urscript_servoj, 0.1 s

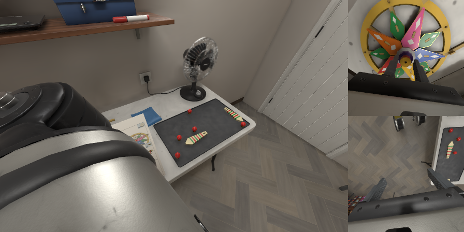R joints 104 32 -68 101 -71 116 -104, 385 -120 1201, 0 0 -100, 0 100 0, 110. L joints 103 137 -124 66 91 -64 140, -70 683 815, 0 -1 -100, 47 -88 0, 40. Torso joints 456. Base. Head 49 46. Camera 93 60 1330, 46 52 -72, 75 -66 0
servoj([1.8140, 0.5602, -1.1902, 1.7644, -1.2406, 2.0166, -1.8215]) # right
rq_move(0) # right
servoj([1.8002, 2.3879, -2.1630, 1.1580, 1.5852, -1.1145, 2.4512]) # left
rq_move(163) # left
set_torso([0.456])
set_base([0.000, 0.000, 0.0000])
set_head([0.8494, 0.8004])

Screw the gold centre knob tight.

servoj([1.8013, 2.3888, -2.1615, 1.1556, 1.5887, -1.1164, 2.4536]) # left
set_base([0.000, 0.000, 0.0002])
set_head([0.8480, 0.8004])
